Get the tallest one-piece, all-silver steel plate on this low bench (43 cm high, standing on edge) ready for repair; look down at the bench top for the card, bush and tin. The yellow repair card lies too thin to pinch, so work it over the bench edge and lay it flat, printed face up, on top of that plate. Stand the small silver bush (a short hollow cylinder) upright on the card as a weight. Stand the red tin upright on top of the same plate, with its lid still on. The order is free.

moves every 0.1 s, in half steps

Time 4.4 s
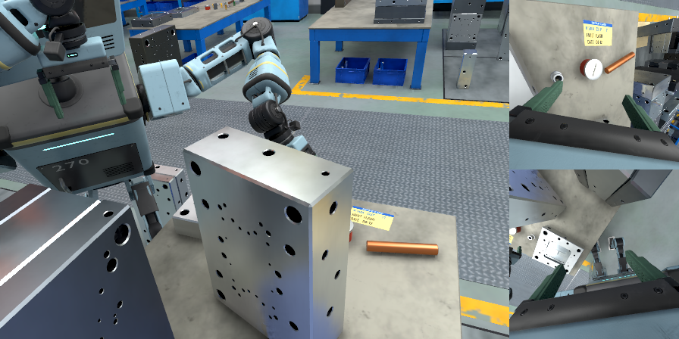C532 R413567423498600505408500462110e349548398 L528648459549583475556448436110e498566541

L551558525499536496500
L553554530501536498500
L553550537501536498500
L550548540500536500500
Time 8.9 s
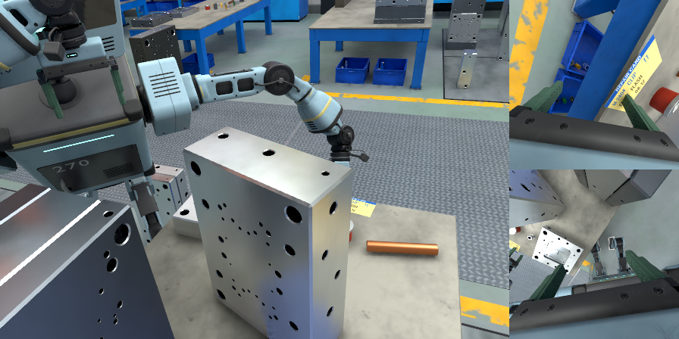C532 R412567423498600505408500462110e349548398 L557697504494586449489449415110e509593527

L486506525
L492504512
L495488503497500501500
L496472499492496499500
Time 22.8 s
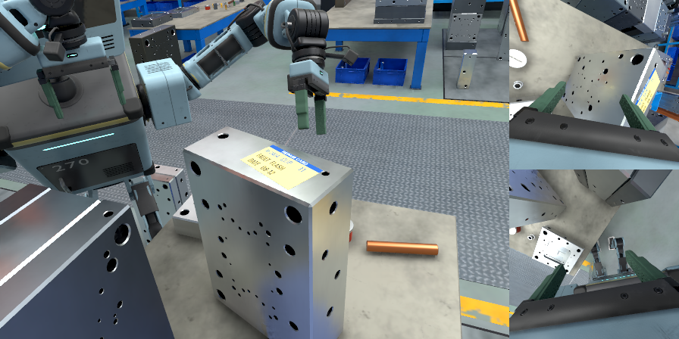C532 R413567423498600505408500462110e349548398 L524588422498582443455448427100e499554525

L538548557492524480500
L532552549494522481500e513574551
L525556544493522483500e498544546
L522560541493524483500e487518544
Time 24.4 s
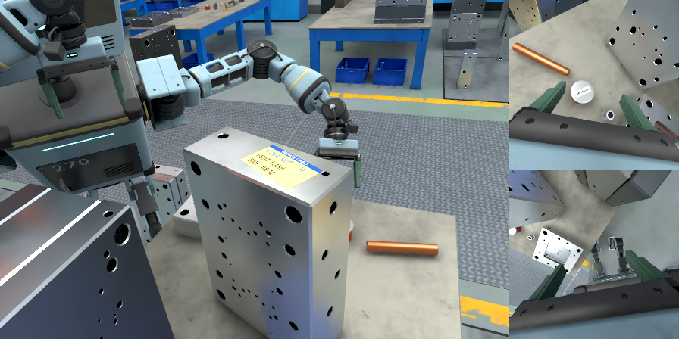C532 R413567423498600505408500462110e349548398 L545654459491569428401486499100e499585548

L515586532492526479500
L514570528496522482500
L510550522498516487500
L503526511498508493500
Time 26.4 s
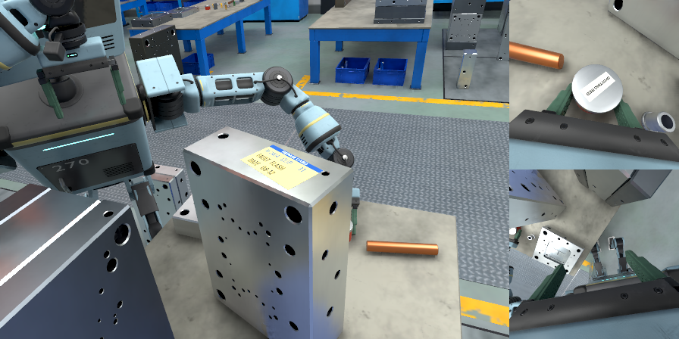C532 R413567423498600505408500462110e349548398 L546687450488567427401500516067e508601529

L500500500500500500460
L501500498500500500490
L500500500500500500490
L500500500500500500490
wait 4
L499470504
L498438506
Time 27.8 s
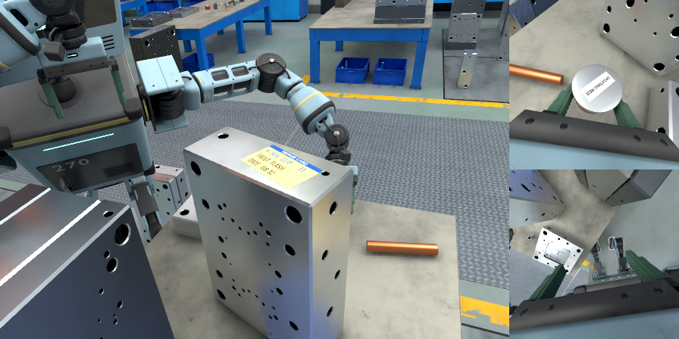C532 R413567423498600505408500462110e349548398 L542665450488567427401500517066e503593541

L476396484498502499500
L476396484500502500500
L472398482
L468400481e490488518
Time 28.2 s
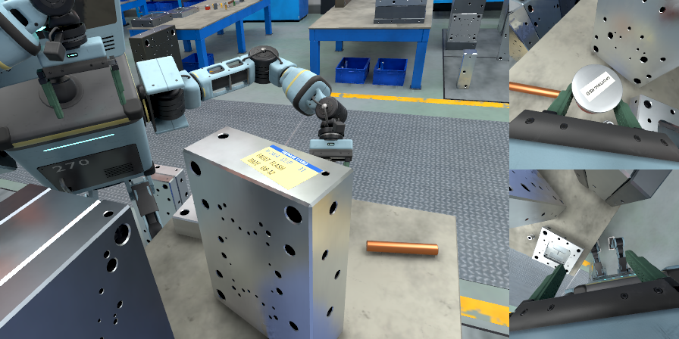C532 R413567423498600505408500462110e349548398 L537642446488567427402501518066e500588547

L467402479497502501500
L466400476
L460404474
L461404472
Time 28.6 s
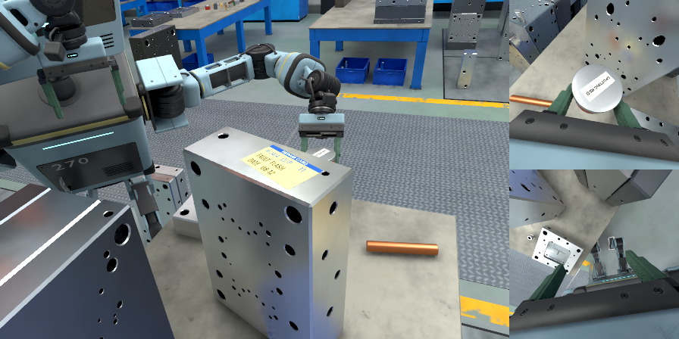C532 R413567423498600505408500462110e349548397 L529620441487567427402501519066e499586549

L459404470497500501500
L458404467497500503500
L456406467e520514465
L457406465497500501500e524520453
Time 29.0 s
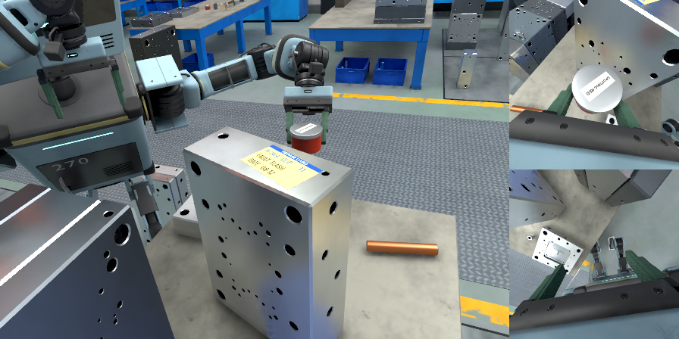C532 R413567423498600505408500462110e349548398 L520600434486566426402500519066e502586544

L454410462497500501500
L448416460
L441422455
L435430449499502502500e527510406
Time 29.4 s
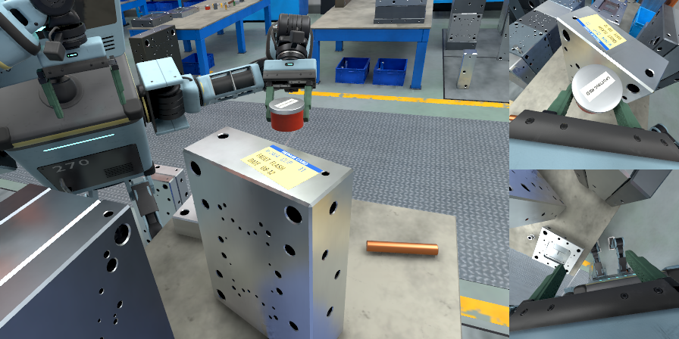C532 R413567423498600505408500462110e349548398 L509581425486565426402499518066e508591527

L430442443
L425456441500502500500
L420476438501502498500
L420488438501504498500
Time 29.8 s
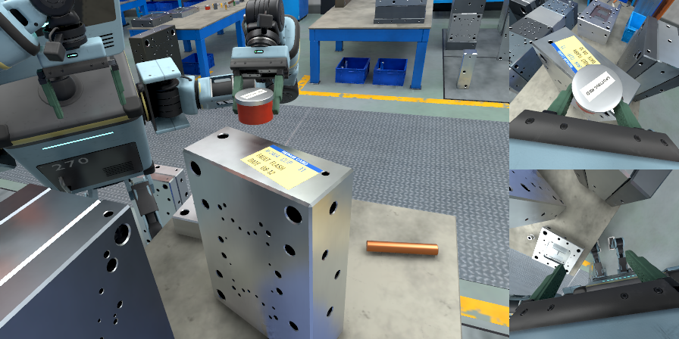C532 R413567423498600505408500462110e349548397 L492571412485566426402499520066e512591505

L430500445503504499500e496492429
L444506458e495492452
L470506477
L489502494
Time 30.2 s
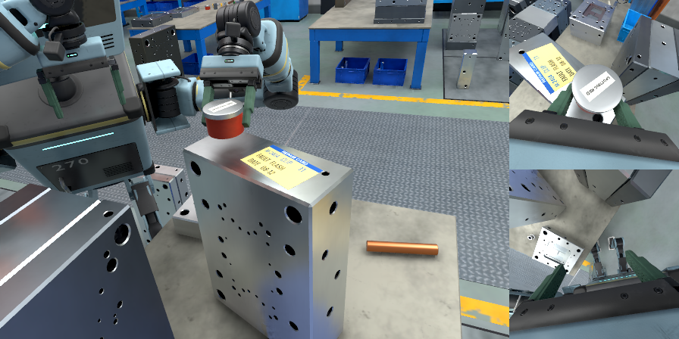C532 R413567423498600505408500462110e349548398 L481572403484567428402500521066e511590493

hold
hold
L500512500
L500526500
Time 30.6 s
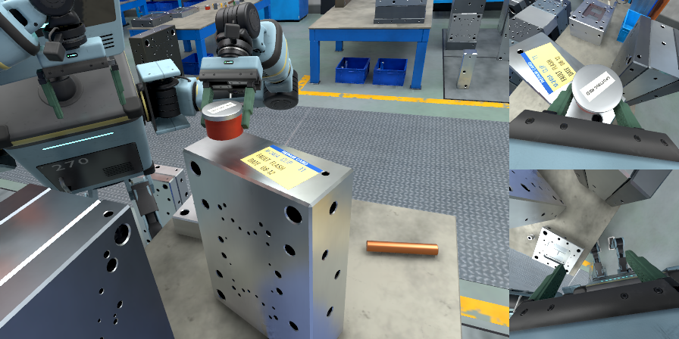C532 R412567423498600505408500462110e349548398 L480573403484567427402500521066e511590494

L500534500
L500530500
L500518500
hold
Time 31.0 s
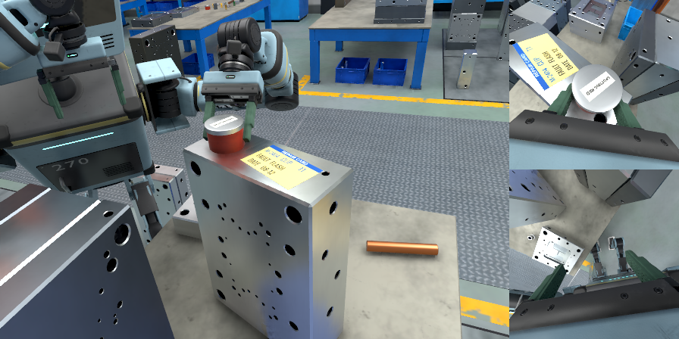C532 R413567423498600505408500462110e349548398 L480580403484567427402500521066e511593497

hold
hold
L500500500500500500534
hold
hold
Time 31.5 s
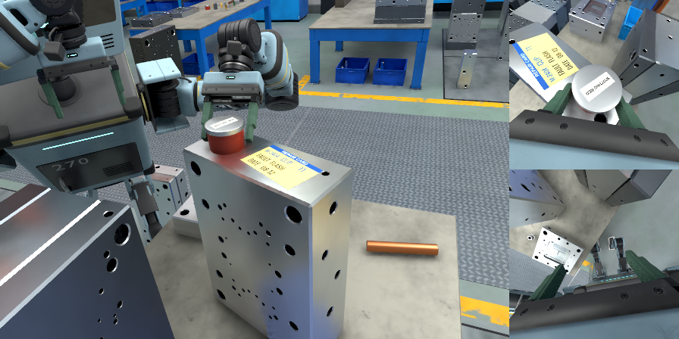C532 R413567423498600505408500462110e349548398 L480580403484567427402500521082e511593497

hold
hold
hold
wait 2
L504478518
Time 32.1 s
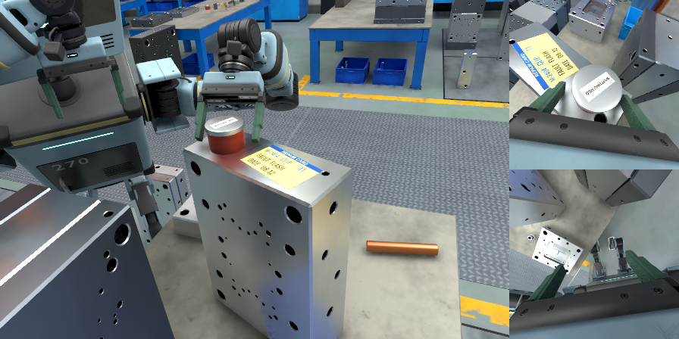C532 R413567423498600505408500462110e349548398 L480580403484567427402500521100e511593497

L510454539
L518444561500504500500
L524452575502508501500
L536486583504514501500
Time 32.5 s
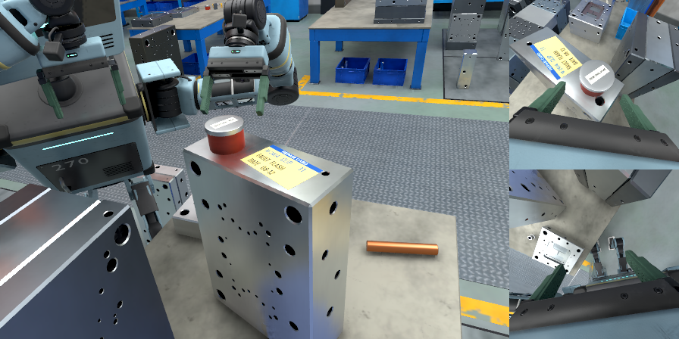C532 R412567423498600505408500462110e349548398 L484569415482567428403499524100e511590503

L542522583506520502500
L544554576506520502500
L542574564504520499500
L539584555504518499500e469486614
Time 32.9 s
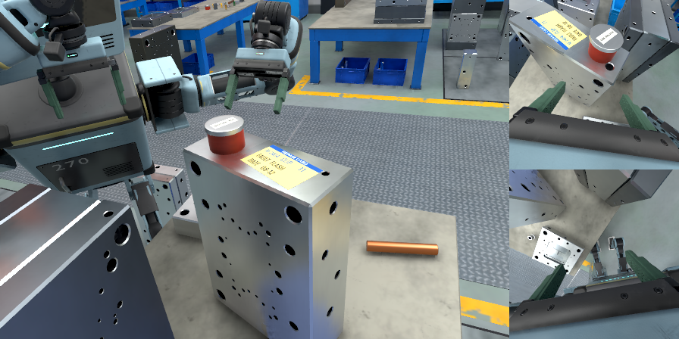C532 R413567423498600505408500462110e349548397 L493579432471569434408498538100e508590528

L537588548503516499500e465482594
L536590544503514497500e467482573
L536588539503514497500
L534590538503514497500
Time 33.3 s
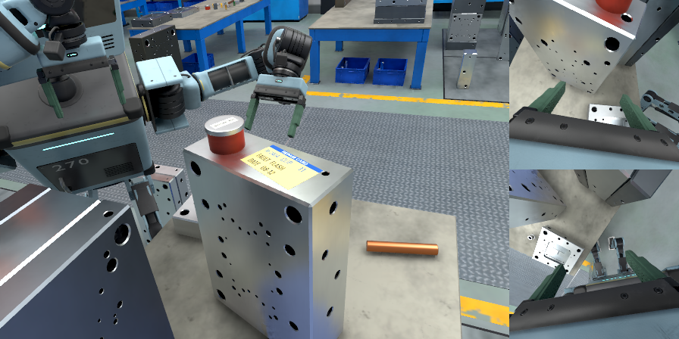C532 R413567423498600505408500462110e349548398 L501599441465571439413498548100e501586545

L536596537503514499500
L536594537501514498500
L534592538501514496500
L534592538503514497500
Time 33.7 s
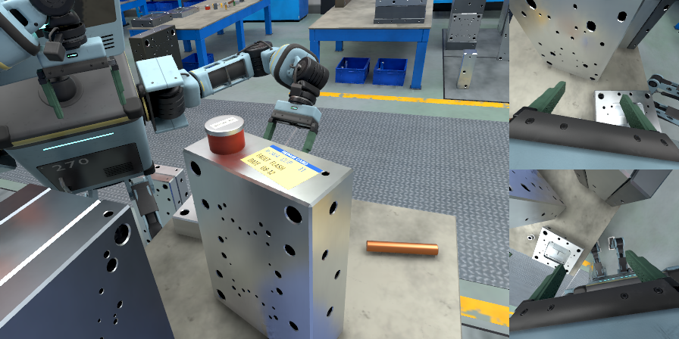C532 R413567423498600505408500462110e349548398 L509619450460572444418499557100e497584550

L536592537501514498500
L536592537501514498500e504512495
L536590539501512498500e507516492
L536590539503512499500
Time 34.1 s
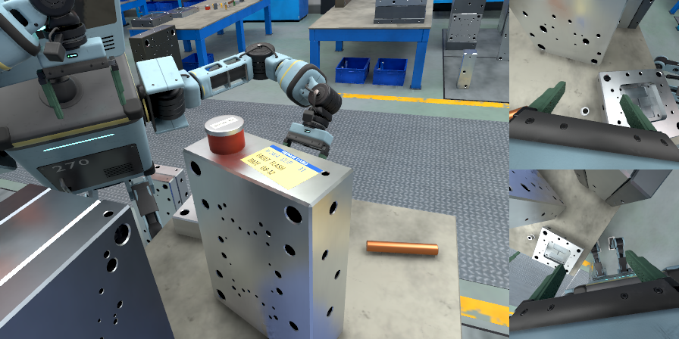C532 R413567423498600505408500462110e349548398 L516640458455573449424499566100e498586549

L537590540503514497500
L538592538501514496500
L537588535501514498500
L534576532501512498500
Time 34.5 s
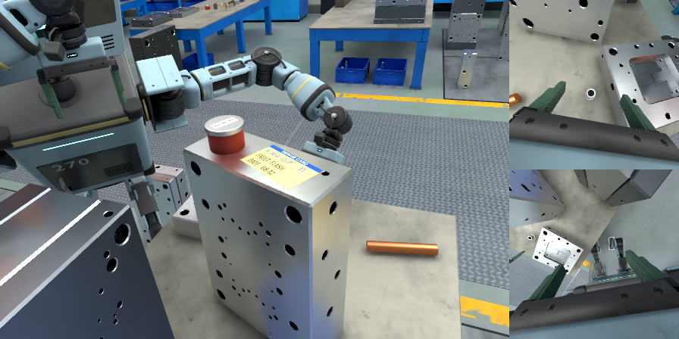C532 R413567423498600505408500462110e349548398 L525660467451574454432500573100e502590543

L527562526501508498500
L515534513501504498500
L503510503
L500500500
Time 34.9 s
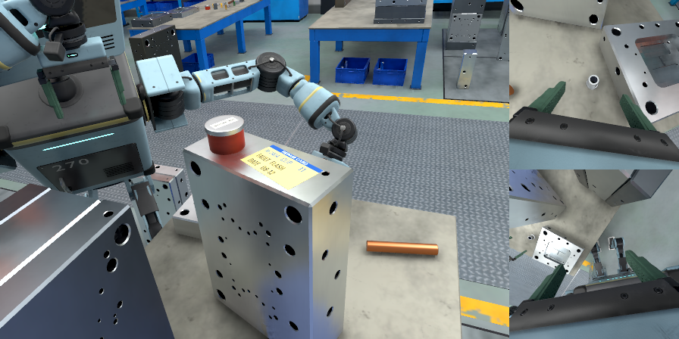C532 R413567423498600505408500462110e349548398 L528668470449574456435500576100e504592540

hold
L499504497500500500462
L487526487
L474550477
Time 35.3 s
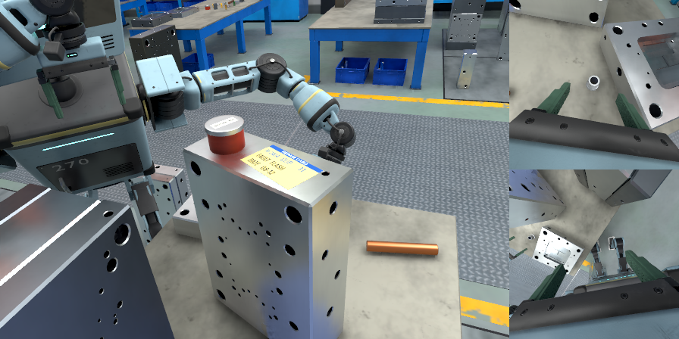C532 R412567423498600505408500462110e349548398 L526672468449574456435500576077e504593539

L464564469
L462568468
L467558472
L475542479
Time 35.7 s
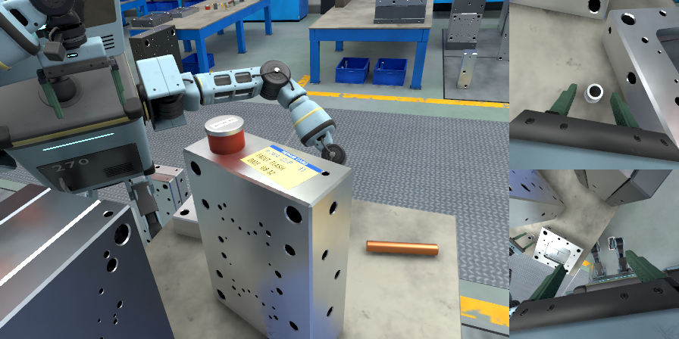C532 R413567423498600505408500462110e349548398 L519685462449574456435500576062e507597533

L487522489
hold
hold
L500500500500500500460
L500500500500500500460
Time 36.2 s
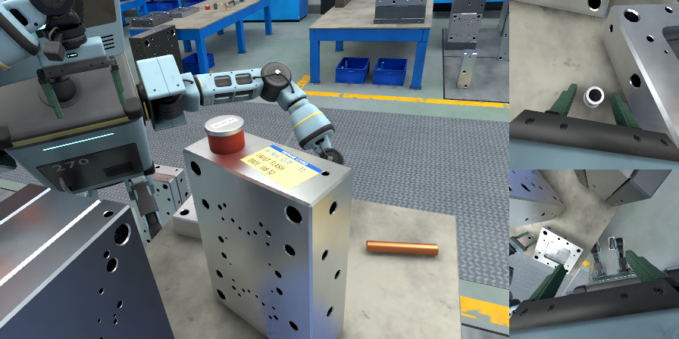C532 R413567423498600505408500462110e349548398 L518687461449574456435500576060e507598532

L500500500500500500460
L500498500500500500460
L500498500500500500490
L500500500500500500490
L500500500500500500490
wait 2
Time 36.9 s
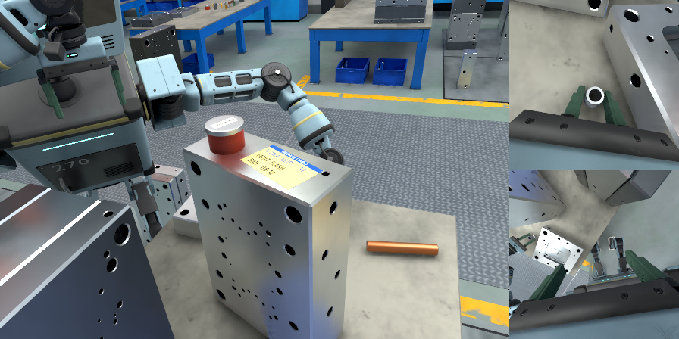C532 R413567423498600505408500462110e349548398 L518687461449574456435500576034e507598532

hold
hold
L504470501
L509438499500498500500
L508414488502492501500
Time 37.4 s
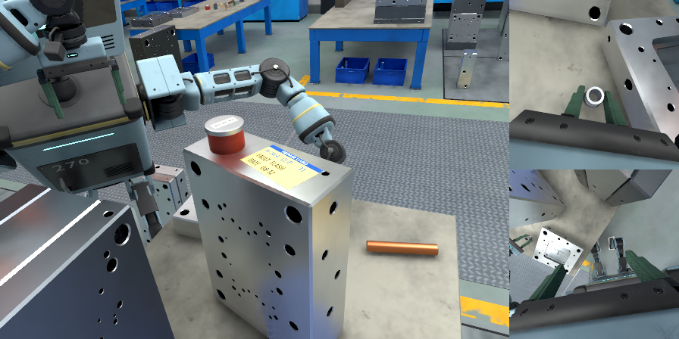C532 R413567423498600505408500462110e349548398 L519678461450575456434500575034e506596535

L506404475502488501500
L507400466502486501500e489484528
L506400462502484501500e491490522
L505400460500484500500
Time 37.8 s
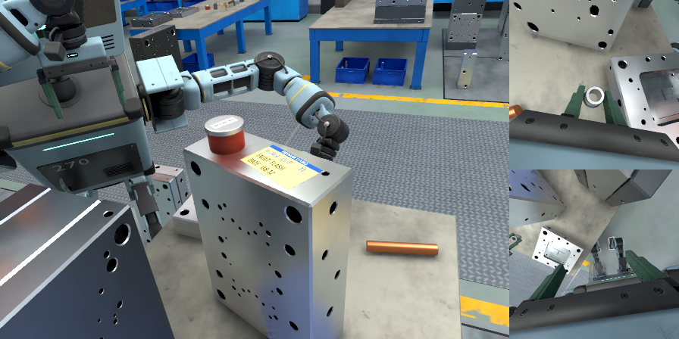C532 R413567423498600505408500462110e349548398 L520656453455575452426499567034e504592540

L502400461500484500500
L500404462501486503500
L499404458499490502500
L495404456500492500500
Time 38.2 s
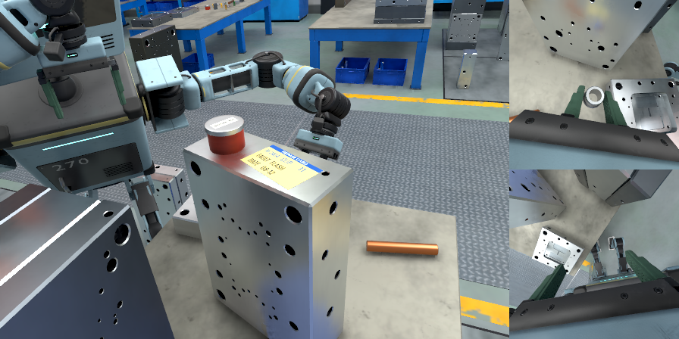C532 R413567423498600505408500462110e349548398 L520635444460575448420498560034e504590540

L494402456500492500500
L494404456499494502500
L494406454499496502500
L492406453
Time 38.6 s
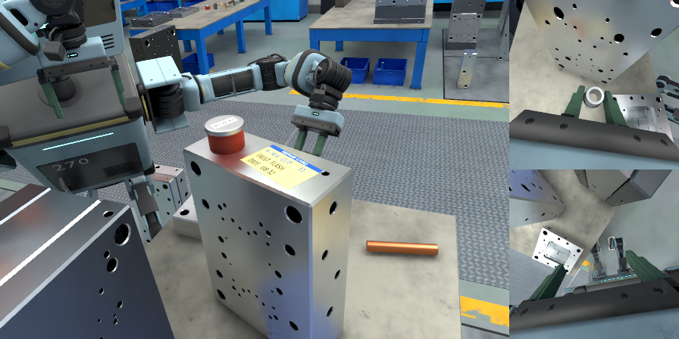C532 R413567423498600505408500462110e349548398 L519614435461575447417497556034e507591533

L490404454497498501500
L488406454
L487408451
L485412444497498501500e512486418
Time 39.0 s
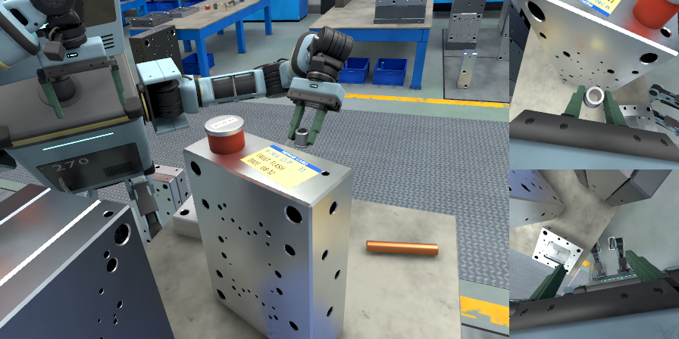C532 R413567423498600505408500462110e349548398 L516593424461574445417497556034e511592517

L481416437e505478415
L479422430498496499500e500472410
L475432422498494499500e495468408
L473446415498492499500e490466415
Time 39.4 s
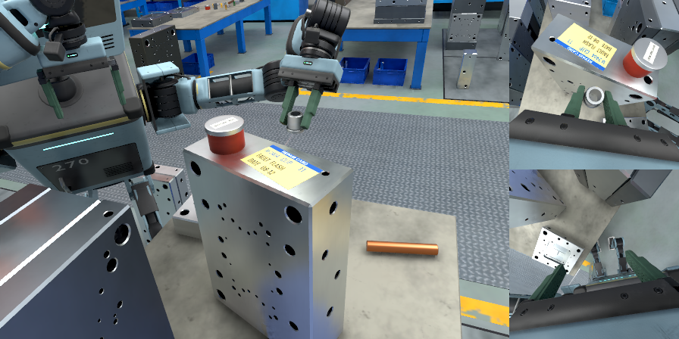C532 R413567423498600505408500462110e349548398 L512577408463574443415498553034e511586497

L471456408499492497500
L471470404499490497500
L471482402499488497500
L476494414499488497500
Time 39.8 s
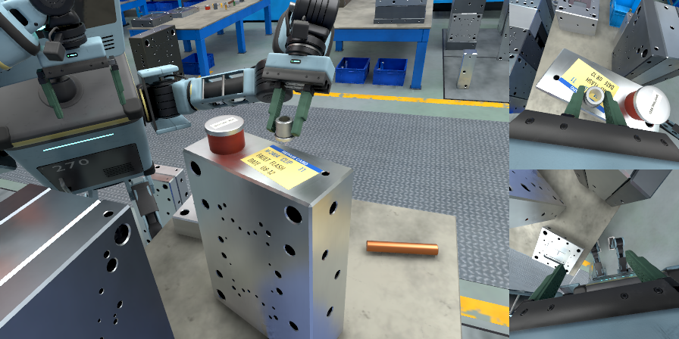C532 R413567423498600505408500462110e349548398 L506571387468574441411499546034e506579479

L479502430499490497500
L488504460
hold
hold
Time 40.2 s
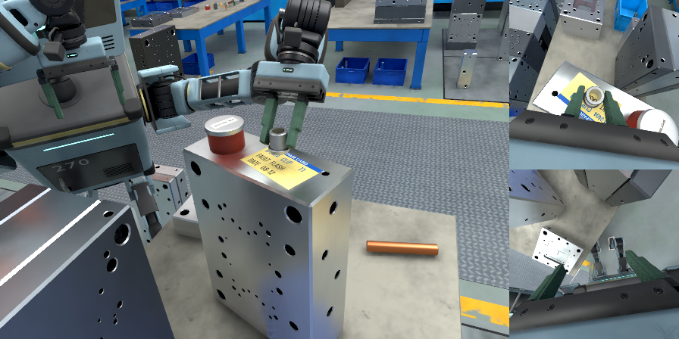C532 R413567423498600505408500462110e349548398 L503572380471574440410500543034e503578472

hold
L500514500
L500528500
L502534501
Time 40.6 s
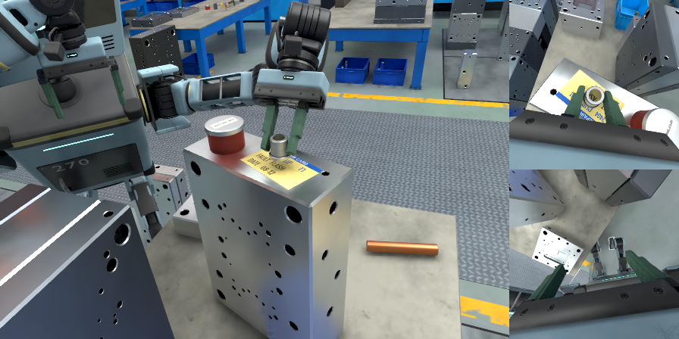C532 R413567423498600505408500462110e349548398 L504576380471574440410500543034e504580473

L500530500
L500518500
hold
hold
L500500500500500500528
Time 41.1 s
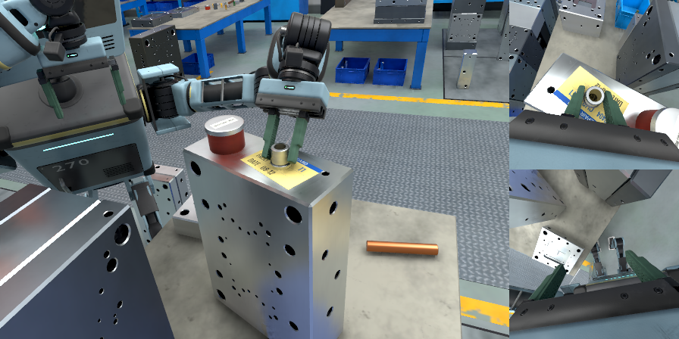C532 R413567423498600505408500462110e349548398 L504579380471574440410500543034e505582475

hold
hold
hold
hold
hold
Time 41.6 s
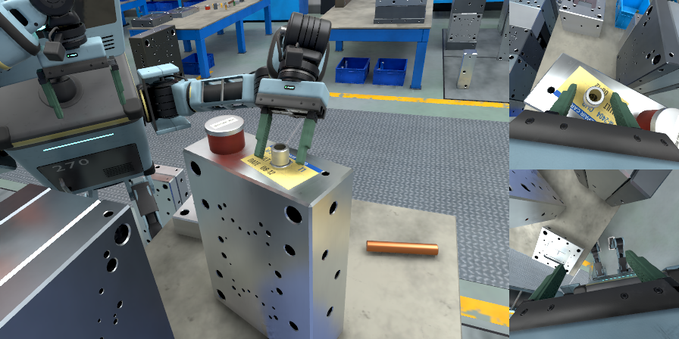C532 R413567423498600505408500462110e349548398 L504579380471574440410500543062e505582475

L506478515
L515454532
L524438550
L530440563
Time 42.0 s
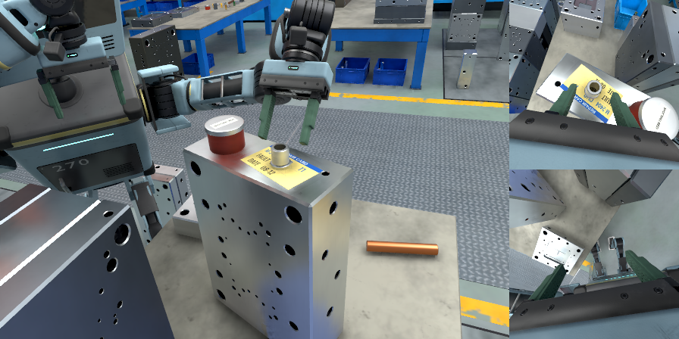C532 R413567423498600505408500462110e349548398 L506571386471574439410500543062e505579477

L536452575
L540466583
L536474575
L527482557
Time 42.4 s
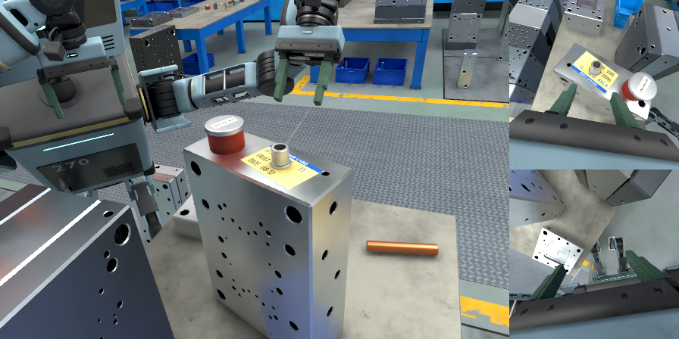C532 R413567423498600505408500462110e349548398 L514562403471574439410500543062e507576486

L515490530
L505498510
hold
hold
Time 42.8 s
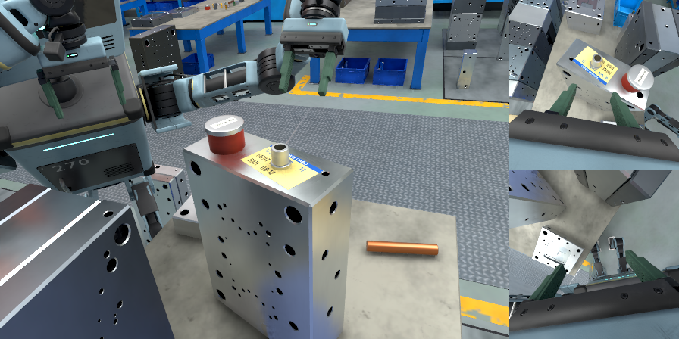C532 R413567423498600505408500462110e349548398 L516561407471574439410500543062e508576488

hold
hold
hold
hold
